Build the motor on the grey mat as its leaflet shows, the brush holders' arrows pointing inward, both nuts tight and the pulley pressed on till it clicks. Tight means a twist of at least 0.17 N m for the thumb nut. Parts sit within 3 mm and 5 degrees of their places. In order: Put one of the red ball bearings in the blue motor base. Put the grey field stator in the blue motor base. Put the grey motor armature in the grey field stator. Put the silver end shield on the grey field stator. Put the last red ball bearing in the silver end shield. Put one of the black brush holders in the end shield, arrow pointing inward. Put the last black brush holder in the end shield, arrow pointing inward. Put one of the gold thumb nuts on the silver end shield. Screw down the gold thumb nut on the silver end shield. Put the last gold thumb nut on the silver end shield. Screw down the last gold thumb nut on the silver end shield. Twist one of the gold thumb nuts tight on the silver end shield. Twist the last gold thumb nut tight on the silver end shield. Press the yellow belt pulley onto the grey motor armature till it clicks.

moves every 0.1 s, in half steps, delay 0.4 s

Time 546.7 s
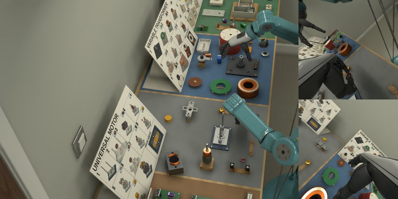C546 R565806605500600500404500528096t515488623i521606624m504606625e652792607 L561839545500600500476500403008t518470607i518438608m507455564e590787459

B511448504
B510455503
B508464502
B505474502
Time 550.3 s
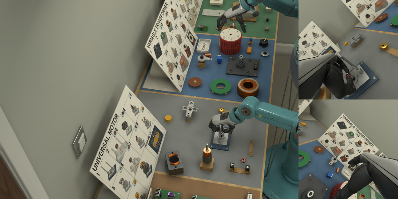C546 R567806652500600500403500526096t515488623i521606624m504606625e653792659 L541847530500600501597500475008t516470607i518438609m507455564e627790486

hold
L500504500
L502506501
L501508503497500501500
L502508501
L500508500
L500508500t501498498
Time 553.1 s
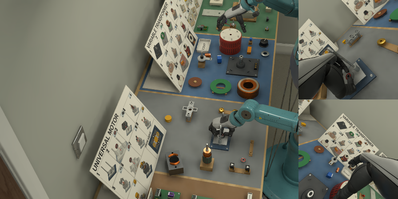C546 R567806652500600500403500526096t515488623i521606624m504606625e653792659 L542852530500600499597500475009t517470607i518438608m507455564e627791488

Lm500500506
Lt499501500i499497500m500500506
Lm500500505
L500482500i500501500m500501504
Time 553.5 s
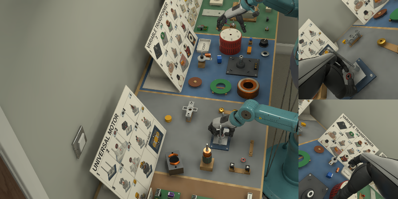C546 R567806652500600500403500526096t515488623i521606624m504606625e653792659 L542852530500600499597500475013t518473607i518435608m507455564e627791488

L500458500
L501430498
L501408498
L493398495500498500500
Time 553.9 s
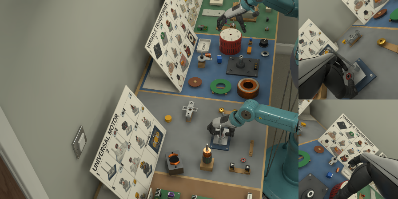C546 R567806652500600500403500526096t515488623i521606624m504606625e653792659 L542852530500600499597500475019t517476607i517429608m507456572e627791488

L484396491500496500500
L460416475501492498500
L433444458501486498500
L415474444501480498500
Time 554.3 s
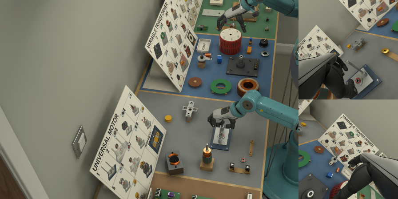C546 R567806652500600500403500526096t515488623i521606624m504606625e653792659 L542835530499600499597500475018t517476607i517430608m507457574e627789484

L410492440500478500500
L408508439500478500500
L409518442500478500500
L411526442499480502500
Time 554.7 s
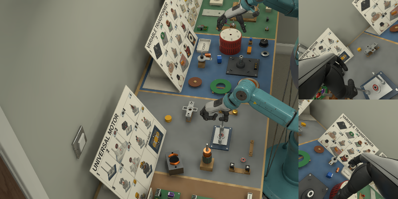C546 R567806652500600500403500526096t515488623i521606624m504606625e653792659 L532820523500600500599500483018t517476607i517430608m507457574e618786482

L411532442499480502500
L415540444499480502500
L422546449499480502500
L440546461499486502500
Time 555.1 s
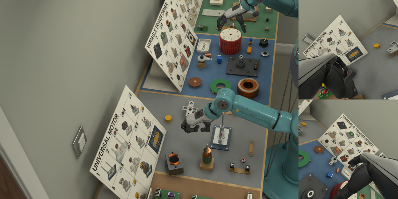C546 R567806652500600500403500526096t515488623i521606624m504606625e653792659 L513822510501600500600499499018t517476607i517430608m507457574e606784485

L460542475499492502500
L481530488
L494514498497498501500
hold
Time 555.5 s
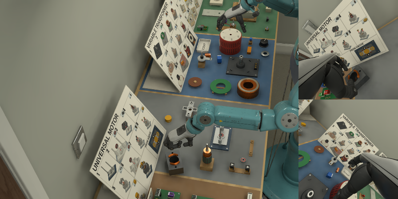C546 R567806652500600500403500526096t515488623i521606624m504606625e653792659 L496830499501600501599499513018t517476607i517430608m507457574e593780491

L500500500
hold
Lt500501502i500498503m500500502
Lt501508510i500489512m499498516
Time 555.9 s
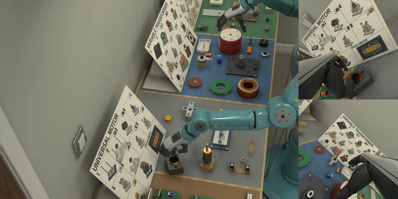C546 R567806652500600500403500526096t515488623i521606624m504606625e653792659 L492835497501600500599499516018t517476607i517430608m507457574e587778494

Lt503521517i502476517m498483537
Lt499530514i506470512m499451546
Lt499526506i507478504m501442533
Lt497516499m502460512
Lm501479501
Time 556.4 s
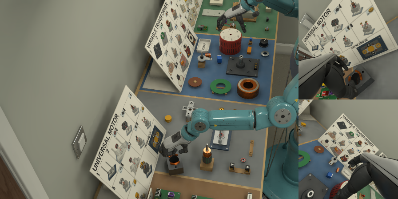C546 R567806652500600500403500526096t515488623i521606624m504606625e653792659 L492835497501600500599499516027t517481613i516422617m506457584e587778494

Li501498499
Lm500495500
hold
Li500497499
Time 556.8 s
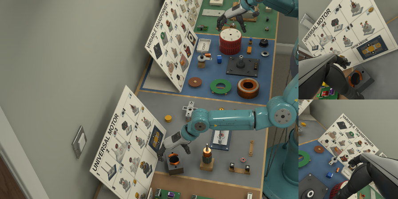C546 R567806652500600500403500526096t515488623i521606624m504606625e653792659 L492835497501600500599499516096t516510623i523396625m506400625e587778494

hold
Lt500496502i500499500m500501500
L497512501t500489502i500504500m500507500
L496528500501500503500m500511500
L496538500t500494500i500505500m500505500
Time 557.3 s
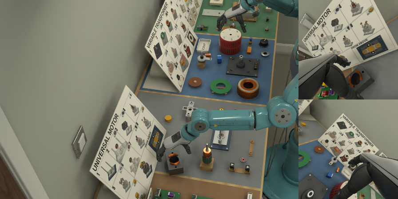C546 R567806652500600500403500526096t515488623i521606624m504606625e653792659 L492835497501600500599499516096t515512623i524397625m506394625e587778494

L497540501t500498500i500505500m500505500
L497534501t500497500i500503500m500501500
L500526500t499500500
L500514500i500501500m500501500
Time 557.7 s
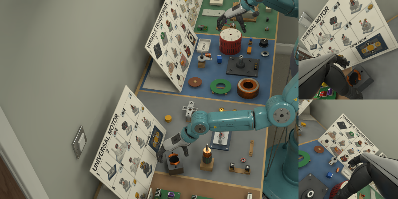C546 R567806652500600500403500526096t515488623i521606624m504606625e653792659 L491839496500600500599500516086t516502625i523401625m506402625e587778495

L500506500t500501500
hold
hold
hold
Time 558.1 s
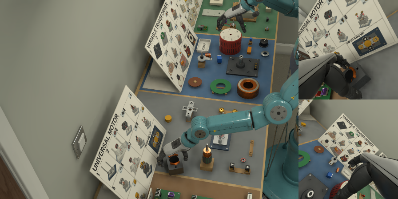C546 R567806652500600500403500526096t515488623i521606624m504606625e653792659 L491846497500600500599500516081t515501624i523405625m506404625e585777498

Lt500496500i500504500m500504500
Lt500495500i500505500m500505500
Li500505500m500505500
Lt500496500i500505500m500505500
Lt500496500i500505500m500505500
Lt500496500i501505500m500505500
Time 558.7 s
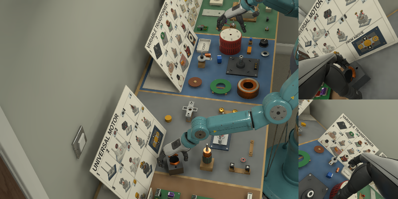C546 R567806652500600500403500526096t515488623i521606624m504606625e653792659 L491846497499600500599500516079t515500624i523406625m506406625e584777498

Lt500496500i501505500m500505500
Lt500496500i500505500m501505500
Lt500496500i500505500m501505500
Lt500496500i500505500m500505500
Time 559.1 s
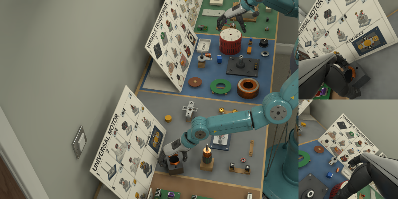C546 R567806652500600500403500526096t515488623i521606624m504606625e653792659 L491846497500600500599500516067t515495624i523413625m506412625e584777498

Lt500496500i500499500m500501500
Lt500492500i499504500m500504499
Lt501478497i499511498m500510497
Lt502466492i498518497m499517495
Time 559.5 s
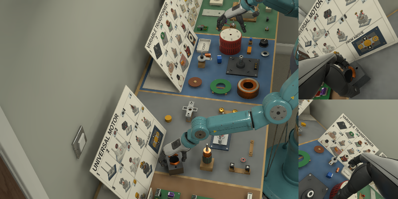C546 R567806652500600500403500526096t515488623i521606624m504606625e653792659 L491846497499600500599500516056t515490624i524419625m507419626e584777498

Lt503466492i498518497m499518495
Lt503464491i498520497m499519495
L500496500t503465491
L500488500
L500480500
L503466503
L511452509499504502500
L529434518500508500500
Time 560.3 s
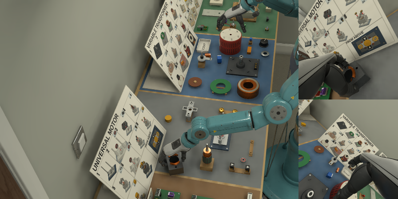C546 R567806652500600500403500526096t515488623i521606624m504606625e653792659 L491846497500600500599500516052t515487625i523420625m506420625e585777498

L546424530500510500500
L561424540500514500500
L570430546500516500500
L575434550500518500500
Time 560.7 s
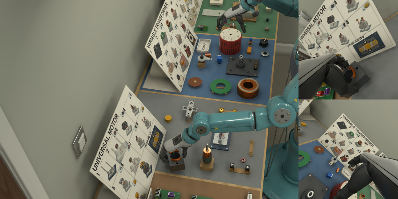C546 R567806652500600500403500526096t515488623i521606624m504606625e653793659 L493839498499600500599501514052t515487625i523420626m506420625e588779496

L577438551501518498500
L580444552501518498500
L582448553501520498500
L584454554501520498500
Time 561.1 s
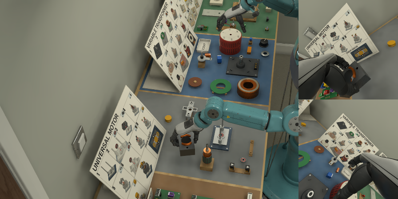C546 R567806652500600500403500526096t515488623i521606624m504606625e653792659 L506825506499600500600501504052t515487625i523421626m506421625e599783488

L584462554501520498500
L584474554501520498500
L577488551500518500500
L555508535500512500500
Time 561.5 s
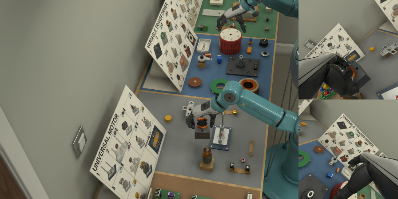C546 R567806652500600500403500526096t515488623i521606624m504606625e653792659 L523814517499600500600501490052t515487625i523421626m506421625e609784483

L530520521501506498500t501464490i499519496
L511514509
hold
hold
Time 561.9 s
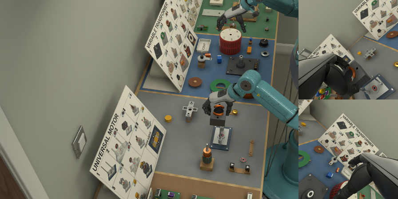C546 R567806652500600500403500526096t515488623i521606624m504606625e653792659 L539811528499600500597501477052t515487625i523421626m506421625e617786481

L500494500500502500500
hold
L500496500
hold
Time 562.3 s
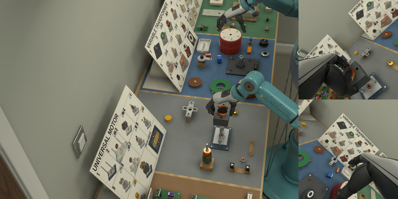C546 R567806652500600500403500526096t515488623i521606624m504606625e653792659 L542814530500600500597500476052t514488624i524421625m506421625e621787481

hold
Lt504464491
L502498501500498500500
L502502501
L502504501500498500500
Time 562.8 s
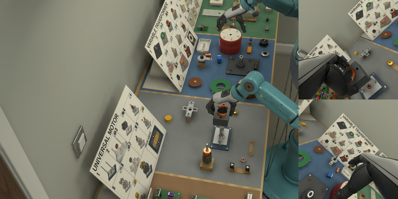C546 R567806652500600500403500526096t515488623i521606624m504606625e653792659 L542814530500600500597500475052t514488624i524421625m506421625e621786481

L501504503500498500500
L501504503
L500504500
L500504500
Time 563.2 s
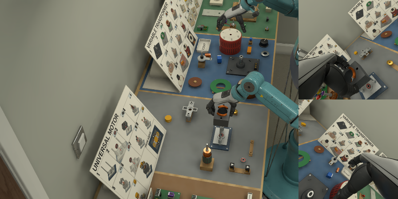C546 R567806652500600500403500526096t515488623i521606624m504606625e653792659 L542815530500600500597500476052t514488624i524421625m506421625e621787481

L500504500
L502504501
L502504501
hold
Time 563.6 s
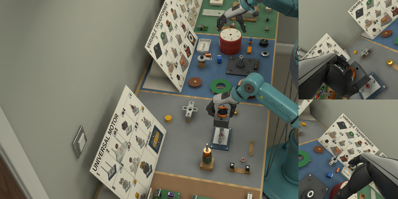C546 R567806652500600500403500526096t515488623i521606624m504606625e653792659 L542817530500600500597500477052t514488624i524421625m506421625e622787482

hold
hold
L500514500
L500532500
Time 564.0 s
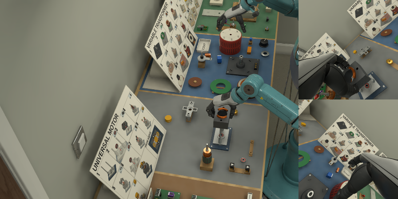C546 R567806652500600500403500526096t515488623i521606624m504606625e653792659 L542818530500600500597500477052t514488624i524421625m506421625e622787482

L503544499499498502500
L501546498
L502548501
L502546501
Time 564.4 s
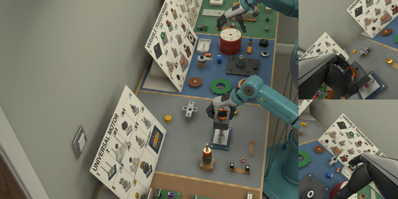C546 R567806652500600500403500526096t515488623i521606624m504606625e653792659 L542821530500600500597500477052t514488624i524421625m506421625e623787482

L500536500
L500524500
L500512500
L502506501
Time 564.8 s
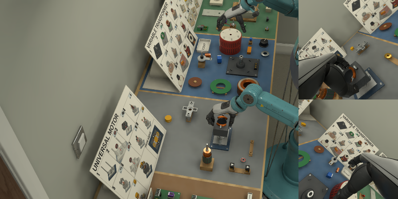C546 R567806652500600500403500526096t515488623i521606624m504606625e653792659 L542832530499600500597501477052t514488624i524421625m506421625e626789484

L502506501
L500504500
L500502500
hold
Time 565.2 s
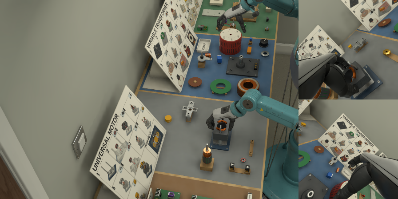C546 R567806652500600500403500526096t515488623i521606624m504606625e653792659 L542837530499600500597501478052t514488624i524421625m506421625e627790485

hold
L500496500t505463491m500517496
hold
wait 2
L500496500
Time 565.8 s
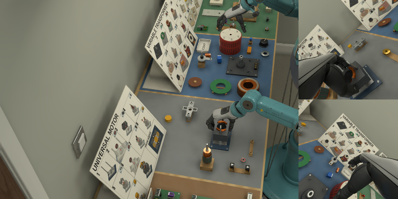C546 R567806652500600500403500526096t515488623i521606624m504606625e653792659 L542838530499600500597501478052t514488624i524421625m506421625e627790486

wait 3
L500500500t503474495i498513498m499512497
Lt501492500i500504500m500504500
Lt500501500i500499500m500499500
Lt500501500i500499500m500499500
L502500501t500501500i500498500m500498500
Lt500501500i500498500m500498500
Lt500506500i500494500m500494500
Lt500509500i500489500m500489500
hold
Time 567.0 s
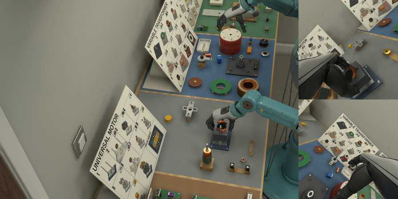C546 R567806652500600500403500526096t515488623i521606624m504606625e653792659 L541838530499600500597501478056t515490625i524419626m507419626e627790485

Lt500503500i500496500m500495500
L500496500
L499480497
L494460489
L484442470
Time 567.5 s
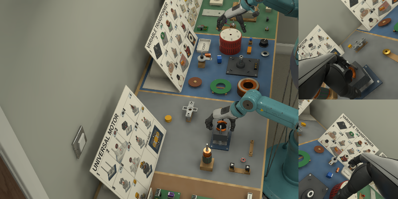C546 R567806652500600500403500526096t515488623i521606624m504606625e653792659 L542838530499600500597501478074t515498625i524409626m507409626e628790486

L476432452498502499500
L469434438
L462440429501502498500
L460448423
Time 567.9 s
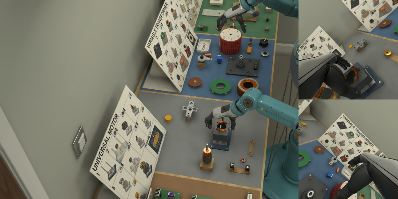C546 R567806652500600500403500526096t515488623i521606624m504606625e653792659 L541834529499600500597501478075t515499625i524409626m507408626e627789484

L457456420
L457466420
L461478426499502497500
L471498443
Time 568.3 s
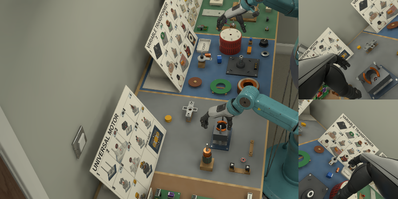C546 R567806652500600500403500526096t515488623i521606624m504606625e653792659 L535820517499600500597501476075t515499625i524409626m507408626e621782474

L480512464
L492512484
hold
hold
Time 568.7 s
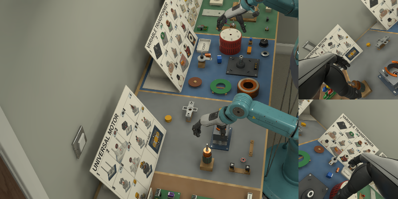C546 R567806652500600500403500526096t515488623i521606624m504606625e653792659 L527813500501600500597499475075t515499625i524409626m507408626e616774466

hold
hold
L502524501501500503500t500498500i500502500m499503500
L502546501t500492500i500508500m499508500
L500560500t500489500i500511500m500512500
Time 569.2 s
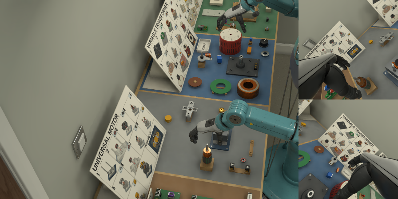C546 R567806652500600500403500526096t515488623i521606624m504606625e653792659 L524814495501600500597499475075t515499625i524409626m507408626e615773466

L499558502t500490500i500510500m500511500
L499548502t500497500i500504500m500505500
L500532500t500497500i500503500m500503500
L500516500t500497500
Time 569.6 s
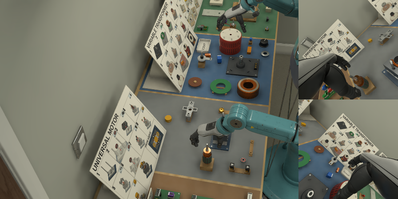C546 R567806652500600500403500526096t515488623i521606624m504606625e653792659 L524821495500600500597500475066t515494625i524414626m506413626e616775467

Lt500501500i500501500
Lt500496499i499503499m500503499
L500500500t500498500i499500500m500500499
hold
